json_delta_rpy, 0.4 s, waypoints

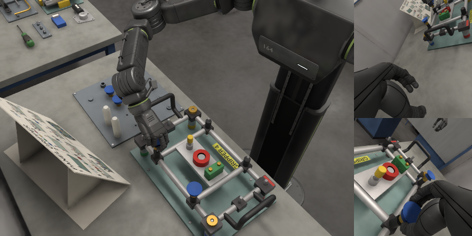R 514 -135 151, 4 3 -100, 5 100 3, 24, tips 13 19 104, 20 56 105, 6 55 105, -9 35 50, -18 34 46. L 435 508 234, 0 0 -100, -64 77 0, 32, tips 12 -17 104, 20 -61 106, 5 -62 105, -8 -34 55, -18 -33 50. Base. Camera 891 315 943, -47 -46 -76, -71 70 1

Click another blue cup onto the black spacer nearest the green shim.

{"right": {"position": {"x": 0.0, "y": 0.1, "z": 2.5}, "rotation": {"roll": -0.1, "pitch": 0.0, "yaw": 1.1}, "grip": 0.40, "thumb": {"thumb_x": -0.1, "thumb_y": -3.4, "thumb_z": 0.1}, "index": {"index_x": 0.1, "index_y": 3.2, "index_z": 0.1}, "middle": {"middle_x": 0.0, "middle_y": 5.0, "middle_z": 0.2}, "ring": {"ring_x": -0.1, "ring_y": 0.1, "ring_z": -0.2}, "little": {"little_x": 0.4, "little_y": 0.0, "little_z": 0.9}}, "left": {"position": {"x": -0.2, "y": -0.1, "z": 0.1}}, "base": {"forward": -0.1, "left": 0.5, "turn_left": 0.0}}
